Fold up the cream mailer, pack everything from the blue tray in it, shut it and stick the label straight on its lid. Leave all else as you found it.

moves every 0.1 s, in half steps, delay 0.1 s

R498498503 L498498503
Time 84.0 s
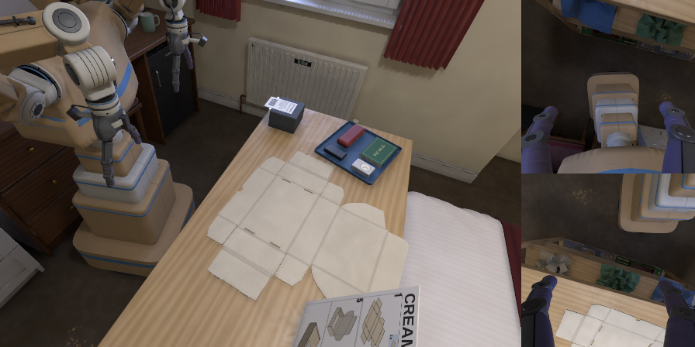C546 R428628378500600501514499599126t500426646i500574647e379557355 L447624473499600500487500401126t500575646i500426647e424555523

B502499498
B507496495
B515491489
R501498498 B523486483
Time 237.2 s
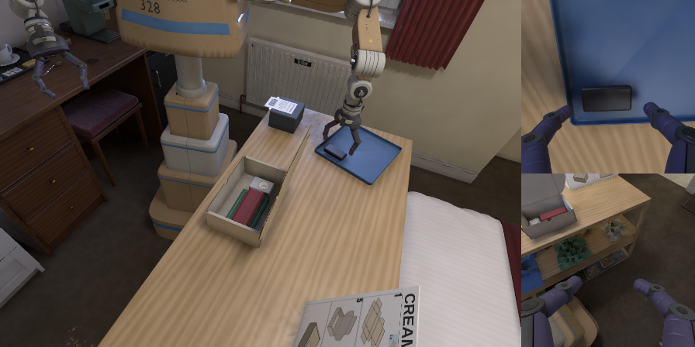C546 R378614427541571443416504445067t500458646i500541646e305548498 L584671450499600500574500433091t500554646i500446647e581564489

L498528503
L499512502
hold
L499496502
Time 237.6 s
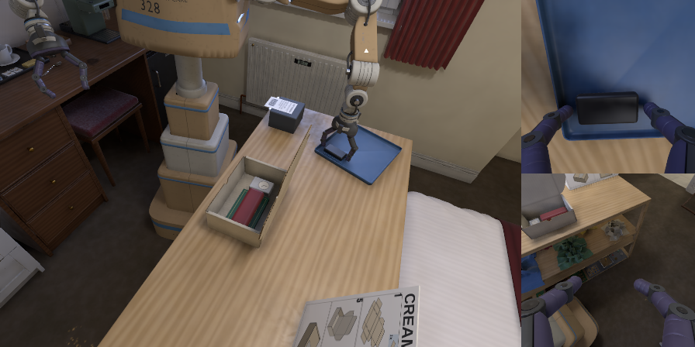C546 R378614427541571443416504445067t500458646i500541646e305548498 L584676450499600500575500433091t500554646i500446647e580564486

hold
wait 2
L499498504t500487500i500510500
hold
Lt500489500i500511500
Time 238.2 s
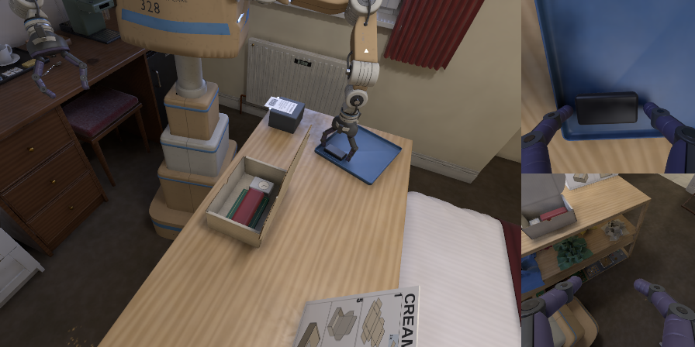C546 R378614427541571443416504445067t500458646i500541646e305548498 L584676450500600499575500433081t500548646i500450647e580564487

Lt500506500i500501500
Lt500499500i500511499
L499492502t500491499i500520498
L499464502t500484499i500525497
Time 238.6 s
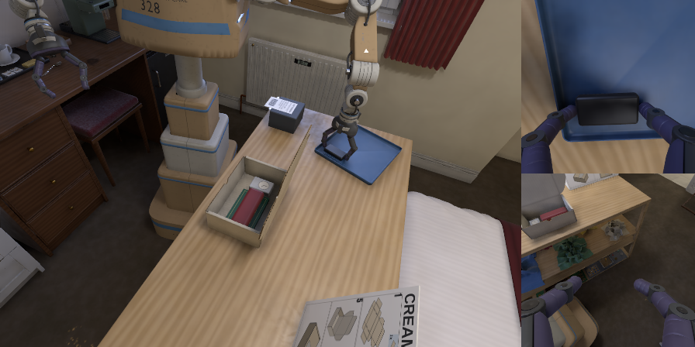C546 R378614427541571443416504445067t500458646i500541646e305548498 L584676450500600499575500433076t500548646i500455647e581564487

L495430504i500522497
L478410504500498500500t500480498i500527496
L460408501500496500500
L431428493500492500500
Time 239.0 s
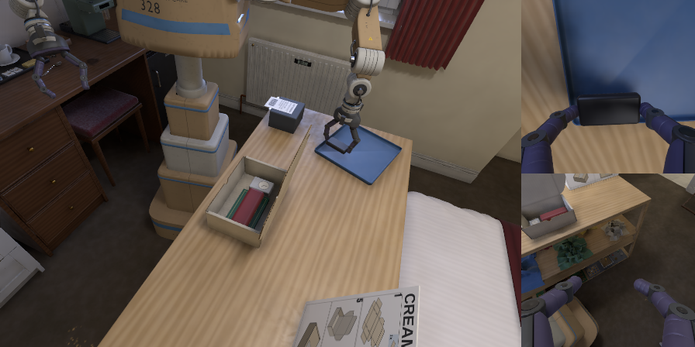C546 R378614427541571443416504445067t500458646i500541646e305548498 L582665450500600499575500434074t500547646i500456647e582563495

L408456489501488498500
L394476487503486500500
L390482486502486501500
L387486486500486503500
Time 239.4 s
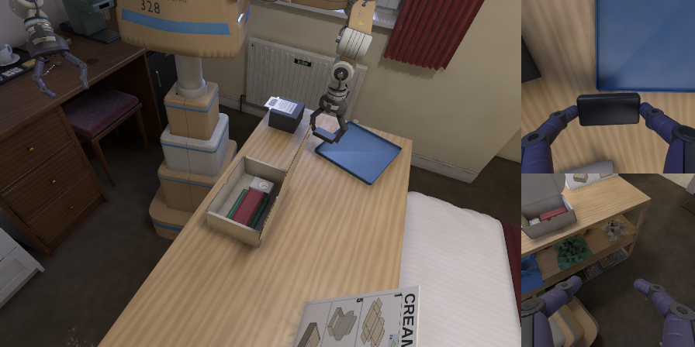C546 R378614427541571443416504445067t500458646i500541646e305548498 L563655448501600499580499441074t500547646i500456647e581562490

L386486485500484503500
L387486479500484503500
L388484467502486501500e455486390
L397490449502488501500e441486382
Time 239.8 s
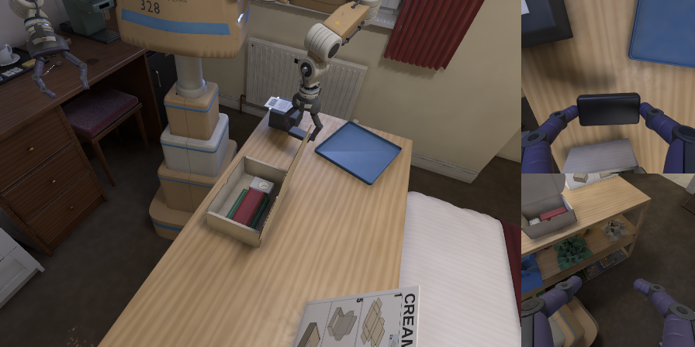C546 R378614427541571443416504445067t500458646i500541646e305548498 L540652443500600499586499450074t500547646i500456647e575560471

L412494430499488502500e436486393
L434500414499490502500
L451500404499492502500
L460500401500494500500
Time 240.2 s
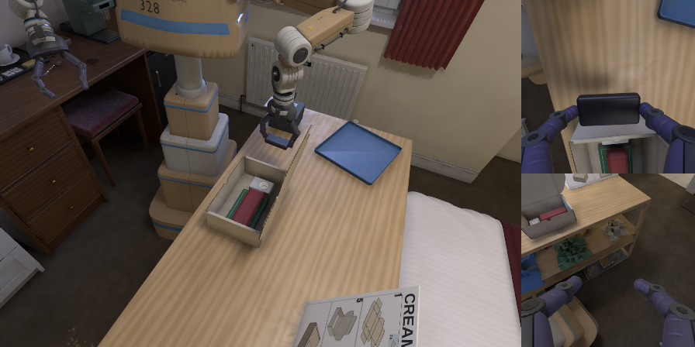C546 R378614427541571443416504445067t500458646i500541646e305548498 L523652427500600499590499457074t500547646i500456647e561559451

L466498402499494502500
L469496412497494500500
L472496426497496500500
L483494458
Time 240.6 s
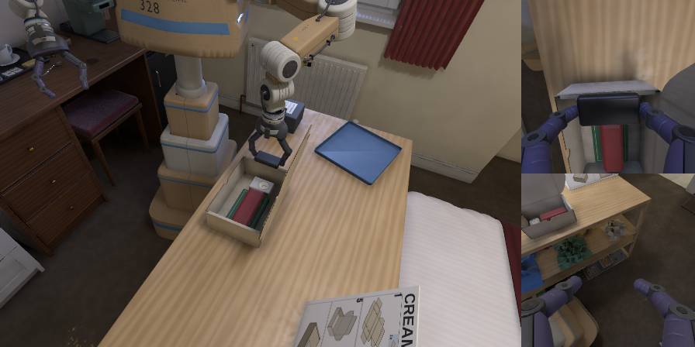C546 R378614427541571443416504445067t500458646i500541646e305548498 L517652410500600500592500460074t500547646i500456647e551559443

hold
L502496501
hold
hold
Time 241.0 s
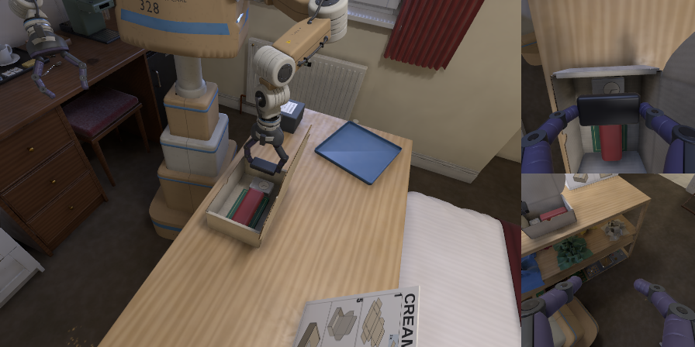C546 R378614428541571443416504445067t500458646i500541646e305548498 L515652404500600499592500461074t500547646i500456647e547559440

hold
hold
L503498502
hold
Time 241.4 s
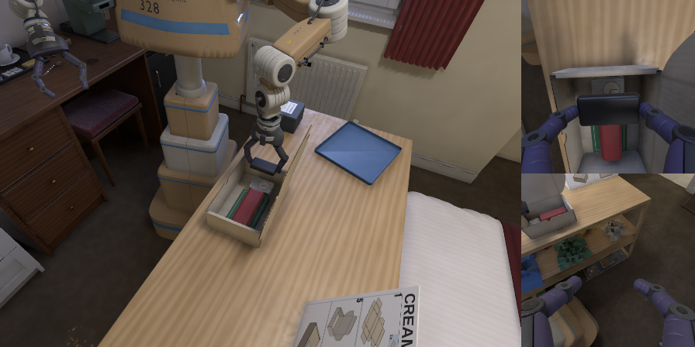C546 R378614427541571443416504445067t500458646i500541646e305548498 L515652404500600499592500461074t500547646i500456647e547559440

hold
hold
L496520502500498500500
L494544501
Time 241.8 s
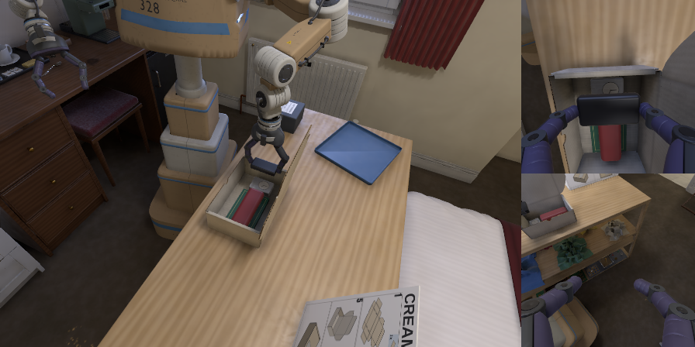C546 R378614428541571443416504445067t500458646i500541646e305548498 L515654404500600499592500461074t500547646i500456647e547560440

L493556500e476528488
L494554498
L497546498
L500540500
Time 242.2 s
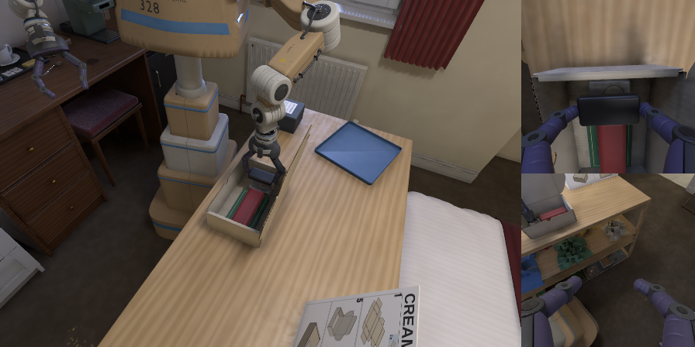C546 R378614427541571443416504445067t500458646i500541646e305548498 L514666403500600500592500462074t500547646i500456647e543566438

L499530502
L500522503
hold
L500500503
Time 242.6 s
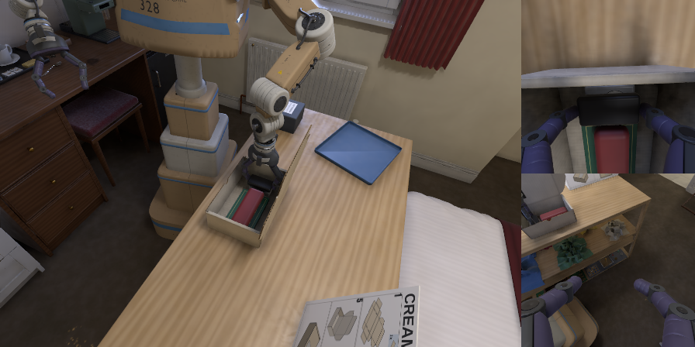C546 R378614427541571443416504445067t500458646i500541646e305548498 L514671403500600499592500462074t500547646i500456647e541569438

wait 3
Lt500485499i500520498
Lt500495500i500507500
Lt500501500i500499500
L499498502t500503500i500497500
Lt500505500i500496500
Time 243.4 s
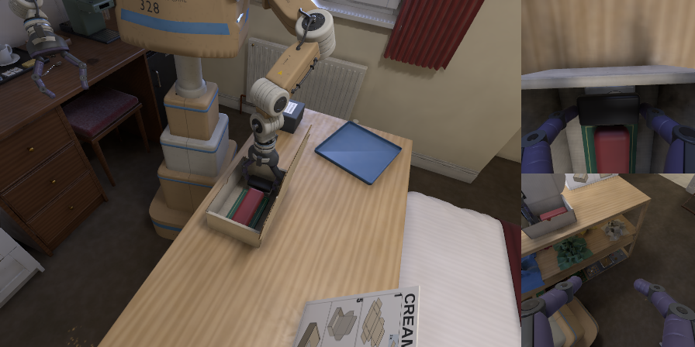C546 R378614427541571443416504445067t500458646i500541646e305548498 L513671403500600499592500462078t500549646i500454647e541570438

Lt500505500i500494500
Lt500503500
Lt500500499i500497500
Lt500499500
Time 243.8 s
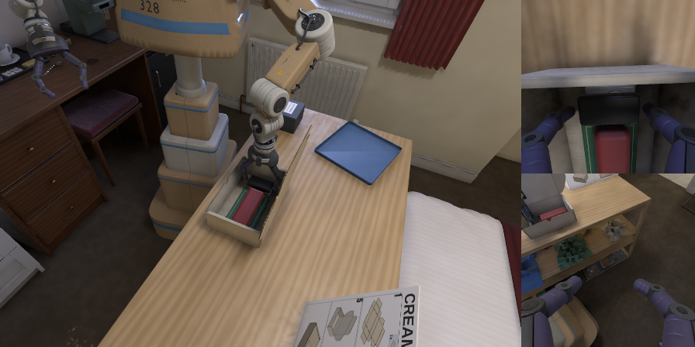C546 R378614427541571443416504445067t500458646i500541646e305548498 L513671403500600499592500462087t500552646i500448647e541570438

L500496503
L500494503
L499488502
L499478502
L499448502502502501500
L498420503499506502500
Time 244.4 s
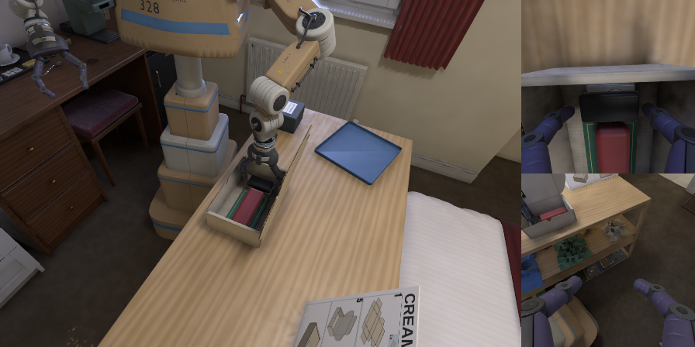C546 R378614427541571443416504445067t500458646i500541646e305548498 L513668403500600499592500461087t500552646i500448647e542567438

L495402504499514502500
L493398507496524502500
L477404511489550505500e520440514
L464420516484576506500e518450515
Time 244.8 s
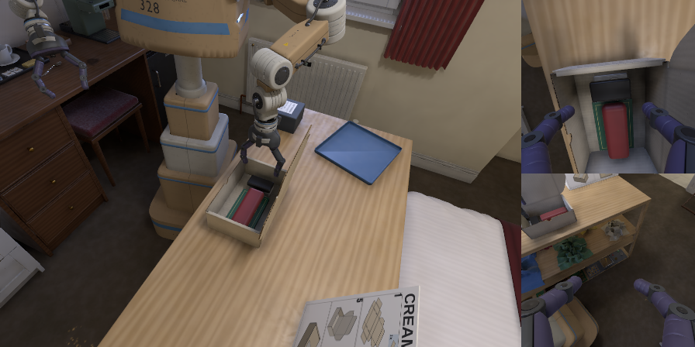C546 R378614427541571443416504445067t500458646i500541646e305548498 L512649403498600496586500449087t500552646i500448647e548555441

L458442517481592506500
L457462516481596506500
L456470513479598505500
L456470510476596503500
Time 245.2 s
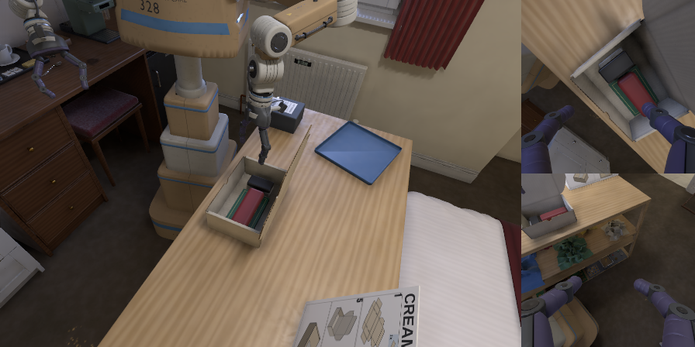C546 R378614428541571443416504445067t500458646i500541646e305548498 L503638406488598487538492408087t500552646i500448647e553551445

L455470512472596502500
L455470512468594500500e512490511
L455470512463594496500e510490510
L455470512460592494500e509492509
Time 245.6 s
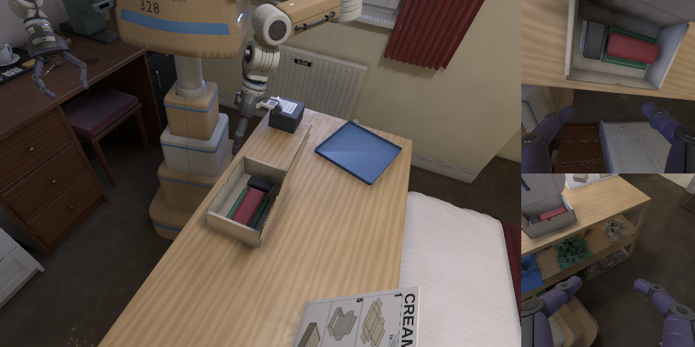C546 R378614427541571443416504445067t500458646i500541646e305548498 L494632408476595479472472408087t500552646i500448647e555549447

L456470513459592493500e510496510
L459472513460588491500e507496507
L458474514456588489500
L458474514452586485500
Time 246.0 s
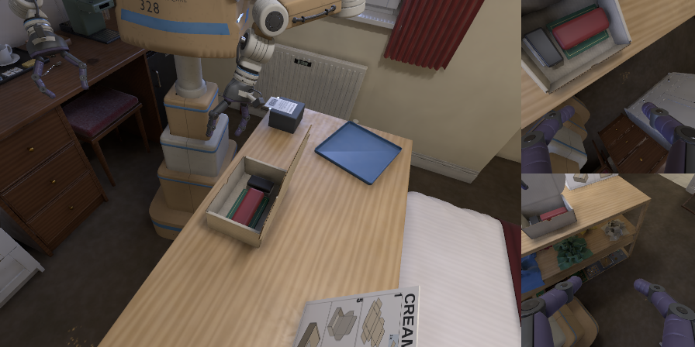C546 R378614428541571443416504445067t500458646i500541646e305548498 L486627409467590471427456448087t500552646i500448647e557548448

L456472513448584483500
L455470512445582481500
L455470512442580481500
L456472513442580481500
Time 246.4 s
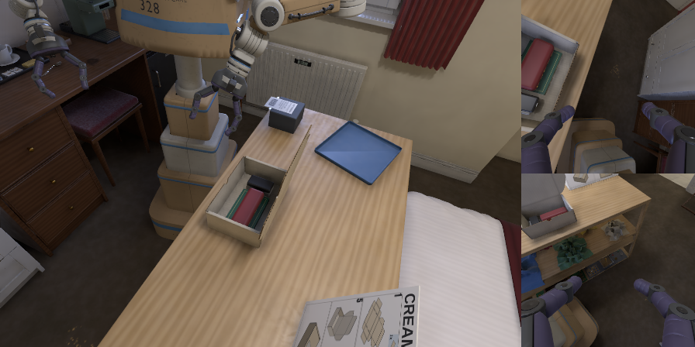C546 R378614427541571443416504445067t500458646i500541646e305548498 L475621410456581462410463524087t500552646i500448647e557548449

L459472513442578481500e505506503
L460474511445574481500
L475482507464546489500
L489492505485520497500
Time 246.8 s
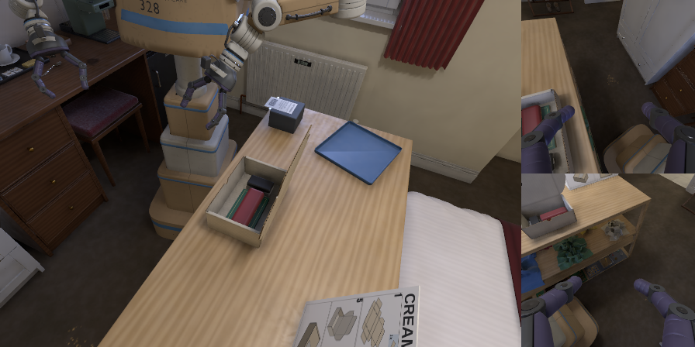C546 R378614428541571443416504445067t500458646i500541646e305548498 L466615411445572458434494575087t500552646i500448647e558549449

hold
hold
hold
B501498504
